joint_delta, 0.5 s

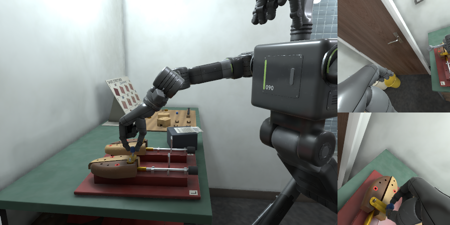R joints 81 15 -82 80 40 -92 89, 593 -56 113, 2 1 -100, 90 -44 1, 2, tips 16 34 125, 16 60 125, 7 44 65, -10 42 59, -22 41 52. L joints 135 55 -80 117 98 -105 67, 358 225 444, 0 0 -100, -100 -10 0, 96, tips 15 12 123, 21 -106 124, 4 -106 125, -13 -107 122, -28 -104 102. Torso joints 297. Base. Camera 736 569 361, -38 -90 -22, -92 39 0

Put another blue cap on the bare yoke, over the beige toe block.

R493499497498494506502498t500506498i501494498m500500500r500499500l500500500 B500500500
